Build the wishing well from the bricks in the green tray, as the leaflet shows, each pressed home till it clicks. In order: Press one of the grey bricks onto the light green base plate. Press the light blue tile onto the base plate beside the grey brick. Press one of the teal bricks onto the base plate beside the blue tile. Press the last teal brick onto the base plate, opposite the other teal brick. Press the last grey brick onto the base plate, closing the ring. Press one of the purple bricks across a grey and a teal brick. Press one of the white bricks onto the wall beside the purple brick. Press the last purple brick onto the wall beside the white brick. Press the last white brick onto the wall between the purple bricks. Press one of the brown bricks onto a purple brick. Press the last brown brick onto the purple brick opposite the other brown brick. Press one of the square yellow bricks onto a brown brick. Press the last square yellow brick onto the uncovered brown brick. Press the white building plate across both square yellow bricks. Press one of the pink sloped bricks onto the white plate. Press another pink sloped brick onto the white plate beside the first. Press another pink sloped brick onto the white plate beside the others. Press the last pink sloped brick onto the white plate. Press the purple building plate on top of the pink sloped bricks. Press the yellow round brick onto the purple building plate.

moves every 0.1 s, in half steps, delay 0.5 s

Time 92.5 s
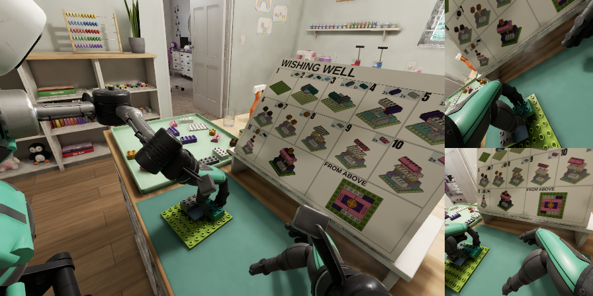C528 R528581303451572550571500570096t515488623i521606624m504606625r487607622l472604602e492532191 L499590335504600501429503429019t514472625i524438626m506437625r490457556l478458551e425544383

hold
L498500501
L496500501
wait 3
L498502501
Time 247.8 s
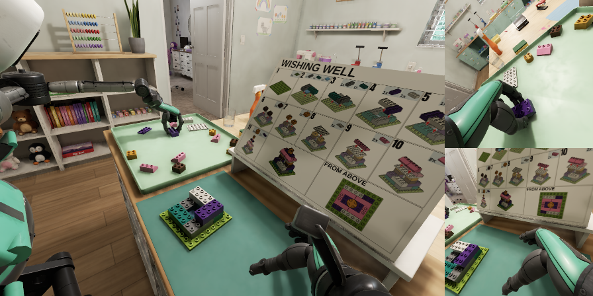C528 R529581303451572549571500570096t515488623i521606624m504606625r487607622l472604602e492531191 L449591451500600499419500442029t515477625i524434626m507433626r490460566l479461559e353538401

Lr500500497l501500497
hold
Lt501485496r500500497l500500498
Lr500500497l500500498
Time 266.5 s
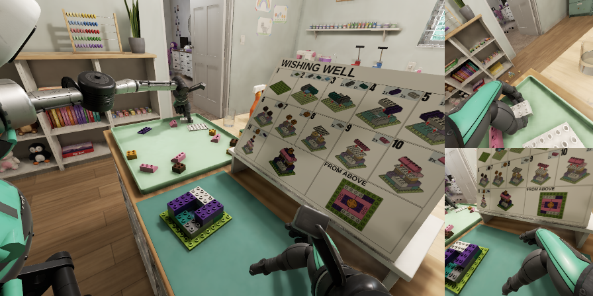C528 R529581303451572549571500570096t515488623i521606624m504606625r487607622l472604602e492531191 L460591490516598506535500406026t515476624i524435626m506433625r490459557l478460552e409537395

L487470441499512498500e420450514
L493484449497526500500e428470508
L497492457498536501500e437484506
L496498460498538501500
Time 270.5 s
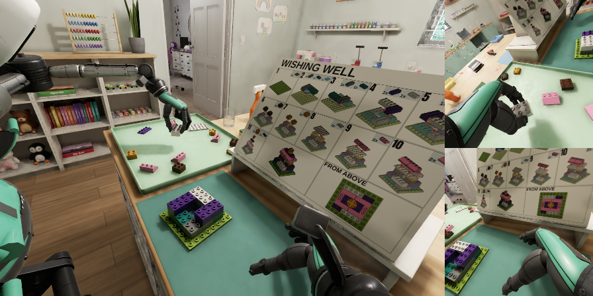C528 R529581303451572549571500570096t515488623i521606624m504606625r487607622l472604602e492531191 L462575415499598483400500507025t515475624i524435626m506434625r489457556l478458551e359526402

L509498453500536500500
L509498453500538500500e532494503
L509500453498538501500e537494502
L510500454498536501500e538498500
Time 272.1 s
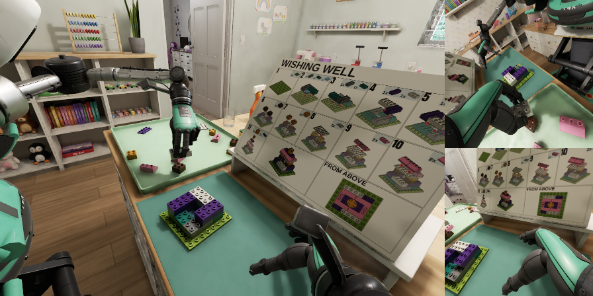C528 R529581303451572549571500570096t515488623i521606624m504606625r487607622l472604602e492531191 L470575375484598493460499591025t515475624i524435626m506434625r489457556l478458551e388527402

L512498447500536500500e552498475
L511502449500536500500e552502475
L512498447500538500500e551498471
L511498446500538500500
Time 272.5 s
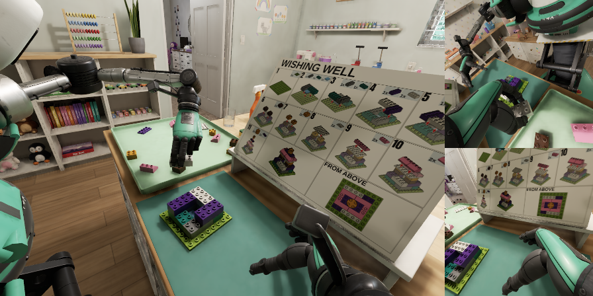C528 R529581303451572550571500570096t515488623i521606624m504606625r487607622l472604602e492532191 L472575364483598498486499599025t515475624i524435626m506434625r489457556l478458551e399526399

L511498446500536500500
L509500447500536500500
L511500446500536500500
L512500447500536500500e548498455
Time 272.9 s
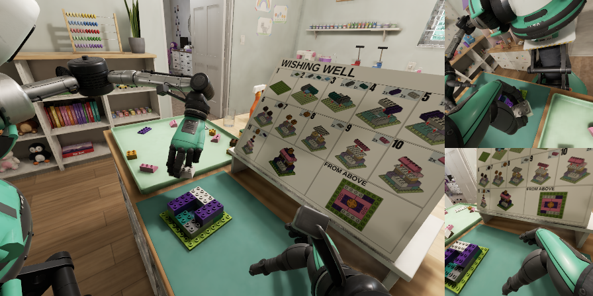C528 R529582303451572549571501570096t515488623i521606624m504606625r487607622l472604602e492532191 L475575351483598504518499598025t515475624i524435626m506434625r489457556l478458551e413526392

L512506447500534500500e546498451
L512512450500532500500e541502452
L514516456500526500500
L513518465500520500500
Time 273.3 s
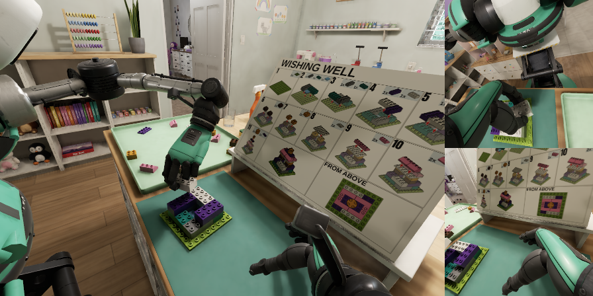C528 R529581303451572549571500570096t515488623i521606624m504606625r487607622l472604602e492532191 L478575340485598508544499590025t515475624i524435626m506434625r489457556l478458551e424527384

L509512475500514500500
L506508485500508500500
hold
hold
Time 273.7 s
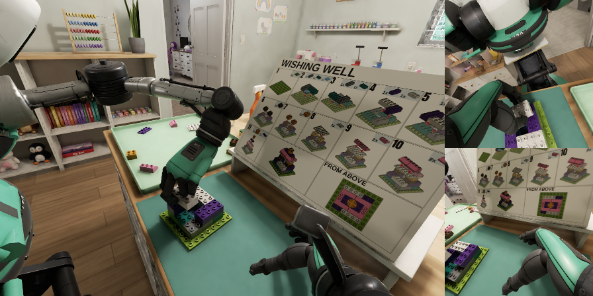C528 R529581303451572550571500570096t515488623i521606624m504606625r487607622l472604602e492531191 L481577329487598512565500576025t515475624i524435626m506434625r489457556l478458551e433527374

hold
hold
hold
L500500500500498500500
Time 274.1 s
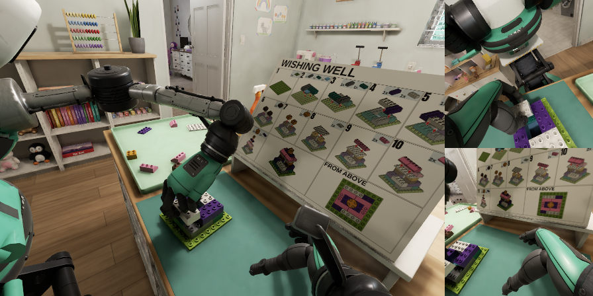C528 R529581303451572549571500570096t515488623i521606624m504606625r487607622l472604602e492531191 L482579325487598513571500570025t515475624i524435626m506434625r489457556l478458551e436529370

L503502500500494503500
L504506502498492504500
L501510502500496503500
L501512502
L500512500
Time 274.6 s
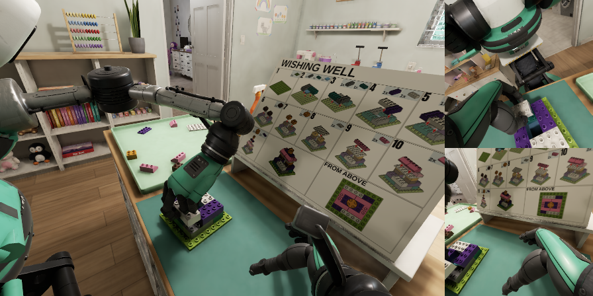C528 R529581303451572550571500570096t515488623i521606624m504606625r487607622l472604602e492531191 L483579325488598513571500570025t515475624i524435626m506434625r489457556l478458551e436529370

L500508500
hold
hold
L499500498
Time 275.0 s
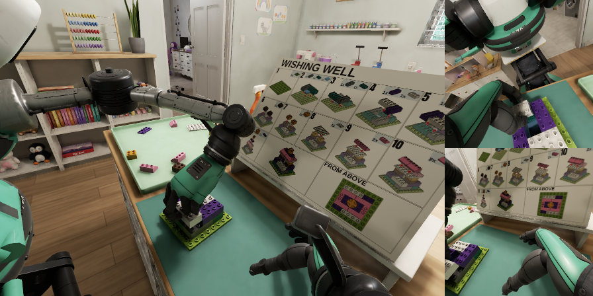C528 R529581303451572549571500570096t515488623i521606624m504606625r487607622l472604602e492531191 L483581325485598512568502573025t515475624i524435626m506434625r489457556l478458551e436531370

hold
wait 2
L498500501
L498502501501498502500
L500504503
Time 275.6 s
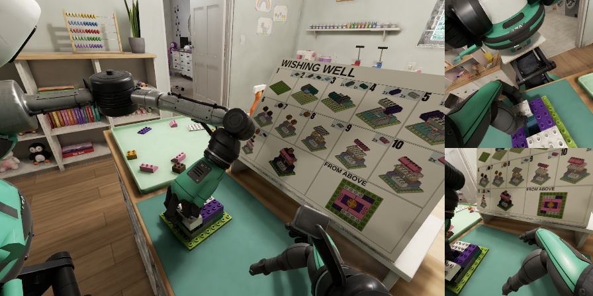C528 R529581303451572550571500570096t515488623i521606624m504606625r487607622l472604602e492531191 L483583325485598512569501573025t515475624i524435626m506434625r489457556l478458551e436531369

L500506503501500502500e502516499
L498506501e501518502
L500506500
L500504500
L500502500
L497504500
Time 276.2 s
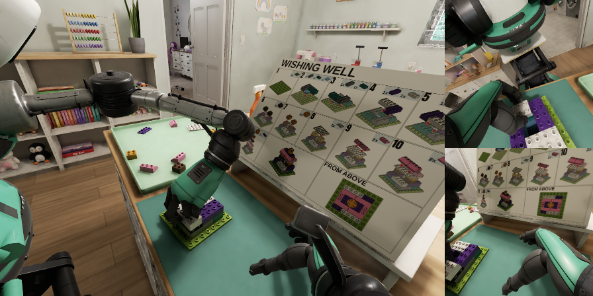C528 R529581303451572550571500570096t515488623i521606624m504606625r487607622l472604602e492531191 L483584325484598513568502573025t515475624i524435626m506434625r489457556l478458551e436533370

L500504500
L500504500
hold
L500500500
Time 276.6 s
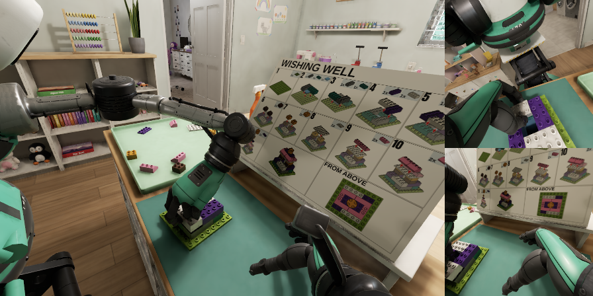C528 R529581303451572550571500570096t515488623i521606624m504606625r487607622l472604602e492532191 L483585325484598513568502573025t515475624i524435626m506434625r489457556l478458551e436534370

hold
hold
hold
hold
hold
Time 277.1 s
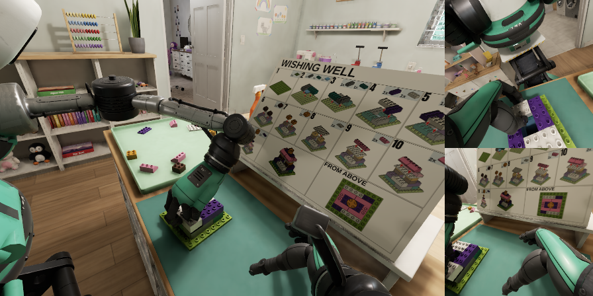C528 R529581303451572549571500570096t515488623i521606624m504606625r487607622l472604602e492532191 L483585325484598513568501573025t515475624i525435626m506434625r489457556l478458551e436534370

L500500500505500503500
L502500499507500505500
L502500499504500505500
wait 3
L498504501
L498510501
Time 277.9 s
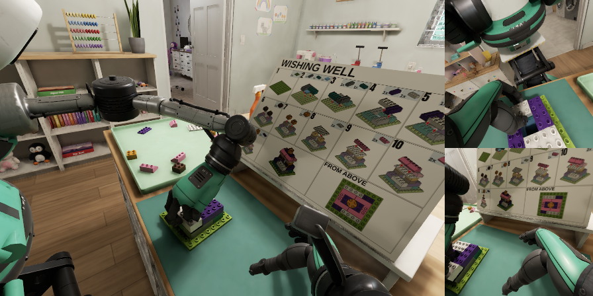C528 R529581303451572550571500570096t515488623i521606624m504606625r487607622l472604602e492532191 L483585325482597516568501573025t515475624i525435626m506434625r489457556l478458551e438534368

L500516500
L500520500
L500522500
L500522500
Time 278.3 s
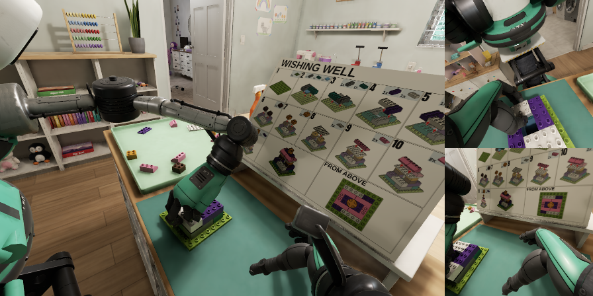C528 R529581303451572550571500570096t515488623i521606624m504606625r487607622l472604602e492532191 L483585325481597516568501573025t515475624i524435626m506434625r489457556l478458551e438534368

L500522500
L500524500
L500526503
L500526503
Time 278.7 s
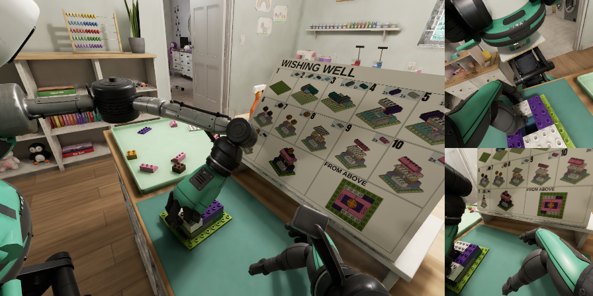C528 R528581303451572550571500570096t515488623i521606624m504606625r487607622l472604602e492532191 L483586325482597516568501573025t515475624i525435626m506434624r489457556l478458551e438535367

hold
L501526502
hold
hold
L501506502
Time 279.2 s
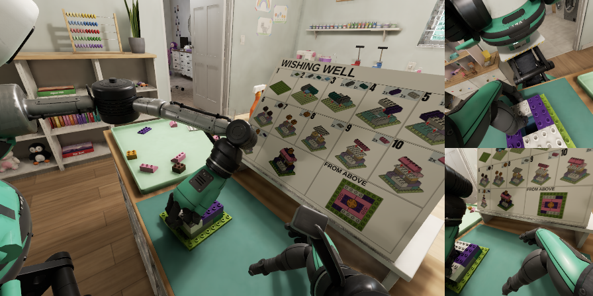C528 R528581303451572550571500570096t515488623i521606624m504606625r487607622l472604602e492532191 L483587325482597516568501573025t516476624i525436625m506435624r489457556l478458551e438536367

L501508502
L501504502
L500498500
L501498502
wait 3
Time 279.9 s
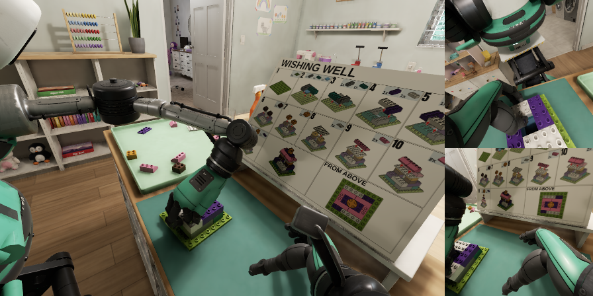C528 R528582303451572549571500570096t515488623i521606624m504606625r487607622l472604602e492532191 L483587325481597516568501573025t516475624i525436625m506435624r489457556l478458551e438536367

L497498500t502480495i498510497m500508497
L497496500t501500500i500500501m500501500
Lt500501500i500499500m500499500
L500494500t500501500i500498500m500498500
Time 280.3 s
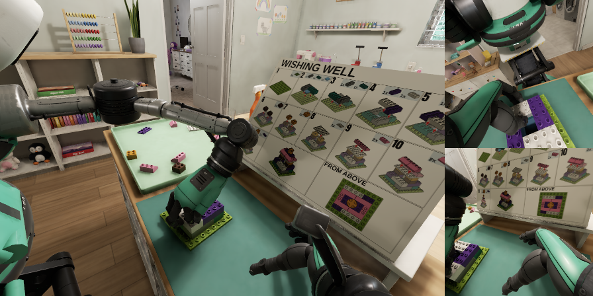C528 R529581303451572550571500570096t515488623i521606624m504606625r487607622l472604602e492532191 L484586325481597516568501573025t515476624i524436625m506435624r489457556l478458551e438536368

L500490500t500501499i500498499m500498499
L500486500t500501500i500497500m500497500
L500484500t500504500i500493500m500493501r500502503l500501503
L500480500t500502500m500494501r501503504
L499478498m500497501r500502506l501502506
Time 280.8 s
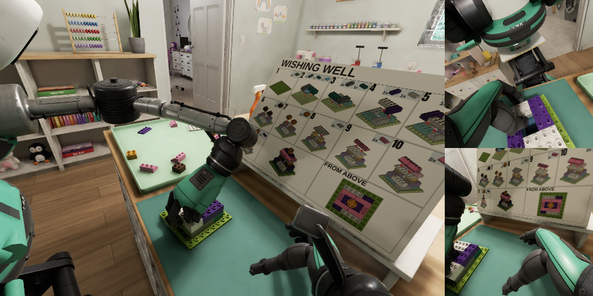C528 R529581303451572550571500570096t515488623i521606624m504606625r487607622l472604602e492532191 L483586325481597516568501573029t515478625i524435626m506434625r489457556l478458551e437535368

L499478498t500499500i499499500l501501504
L500486500r500500502l500500503
Lr500500502l500500502
Lr500500502
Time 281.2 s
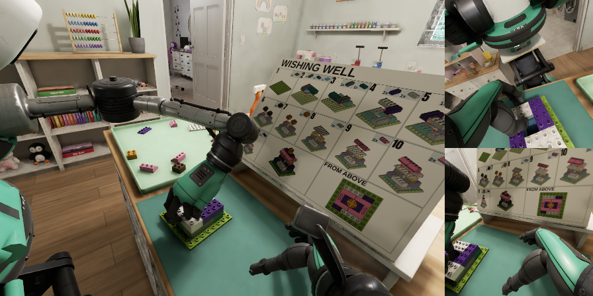C528 R529581303451572550571500570096t515488623i521606624m504606625r487607622l472604602e492532191 L483583326481597516568501573034t515480624i524431626m506430625r489458557l478459551e438534368

Lr500500502
Lt500501500i500498500m500498500r500500502l501500501
L500494503r500500502
L498488507502498499500l500500501e497486505
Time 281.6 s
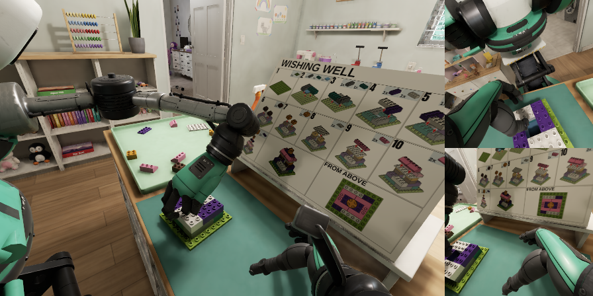C528 R529581303451572550571500570096t515488623i521606624m504606625r487607622l472604602e492532191 L483579325481597516568501573039t515480624i523427626m506427625r490460563l478460557e437533368

L495484514502494499500t500501500
L492484519500488497500
L491490525499478496500
L491496530498470494500
L489498531498466494500
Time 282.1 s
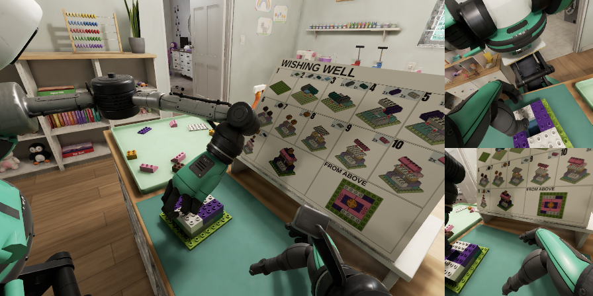C528 R529581303451572550571500570096t515488623i521606624m504606625r487607622l472604602e492532191 L483578326481597516568501573041t515481624i524425626m506425626r490460565l479460559e437533368

L489498531499466493500e454494551
L489498531498466491500e451492548
L489498531498466491500
L488498530499466493500
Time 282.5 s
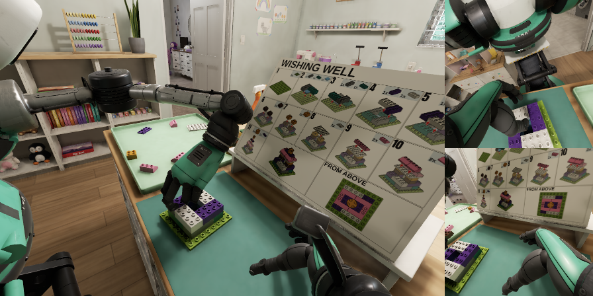C528 R529581303451572550571500570096t515488623i521606624m504606625r487607622l472604602e492532191 L482576330482597514559499581042t515481624i524425626m506425626r490460566l478460559e434530373

L488502530499466493500
L489498531499466493500
L489498531499468493500
L488498530498468491500e445494530
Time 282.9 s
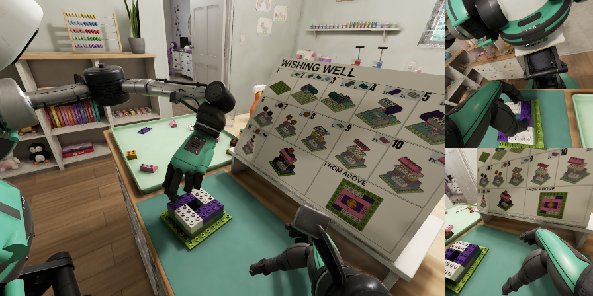C528 R529581303451572550571500570096t515488623i521606624m504606625r487607622l472604602e492532191 L480575337485598509536497593042t515481624i524425626m506425626r490460566l478460559e424530384

L488498530498466491500
L489496531499466493500
L489498531498466494500
L488498530499466493500
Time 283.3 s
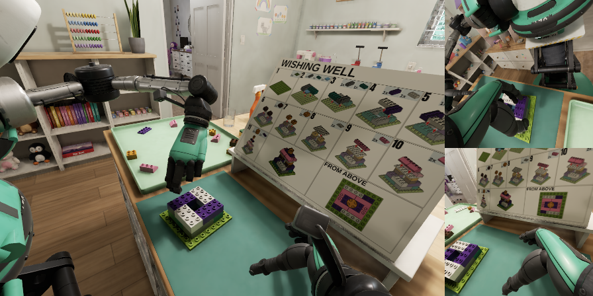C528 R529581303451572550571500570096t515488623i521606624m504606625r487607622l472604602e492531191 L477575344489599505508496600042t515481624i524425626m506425626r490460566l478460559e411530394

L488500530499468493500
L488500530499468493500e444496513
L491502530499466493500e446494512
L492504532499466496500e453496509
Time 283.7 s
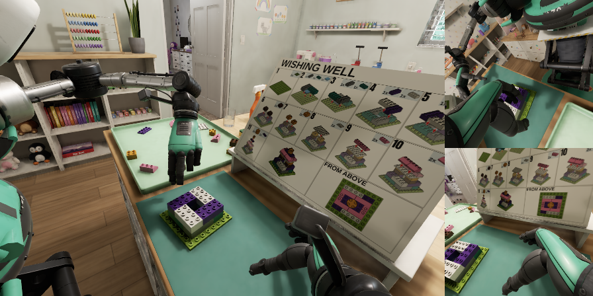C528 R529581303451572550571500570096t515488623i521606624m504606625r487607622l472604602e492531191 L475575350494600502483497598042t515481624i524425626m506425626r490460566l478460559e398530400

L493508533499466498500
L496506534500466500500
L495510532500466500500
L493510533500466500500
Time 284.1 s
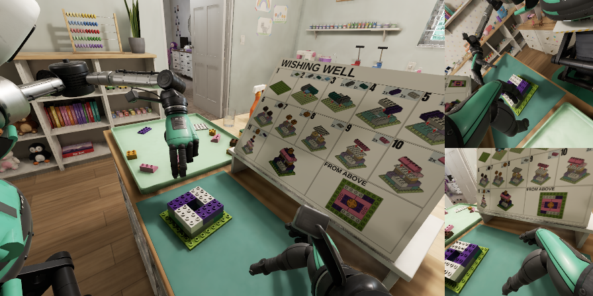C528 R529581303451572550571500570096t515488623i521606624m504606625r487607622l472604602e492531191 L473575357499600501459499591042t515481624i524425626m506425626r490460566l478460559e386529403

L494510535500466500500
L496510534500466500500
L495512532500466500500e470492498
L493514533500468500500
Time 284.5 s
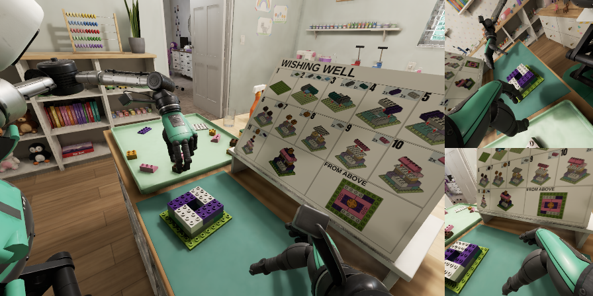C528 R529581303451572550571500570096t515488623i521606624m504606625r487607622l472604602e492532191 L472577363499600500439500580042t515481624i524425626m506425626r490460566l478460559e380529404

L493516536502470499500
L491530537501482502500
L491540537501492502500
L494544528
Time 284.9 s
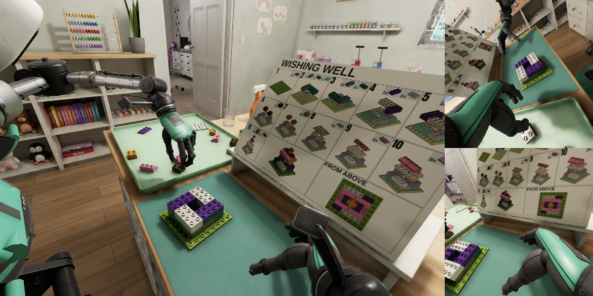C528 R529581303451572549571500570096t515488623i521606624m504606625r487607622l472604602e492532191 L471580371499600499419500559042t515481624i524425626m506425626r490460566l478460559e371529404

L497538512
L500526503
L499516498
L499508498
